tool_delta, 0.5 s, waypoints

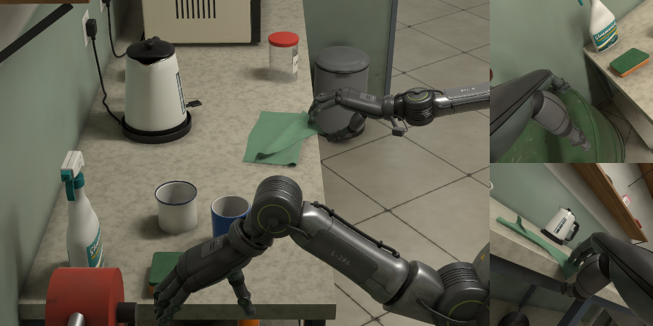R 183 1031 1809, -66 73 17, -70 -69 19, 48, tips 17 23 148, 25 89 149, 5 89 149, -15 89 145, -33 92 130. L -76 919 1016, 0 100 0, 100 0 -2, 114, tips 18 13 147, 25 -124 148, 5 -124 149, -15 -125 145, -33 -123 122. Camera 1932, -1 53 85, 100 2 0

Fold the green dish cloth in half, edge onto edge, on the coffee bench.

R505515517499500501499t500501500i500500499m501500501r500499500l500499500 L500500500500500500500
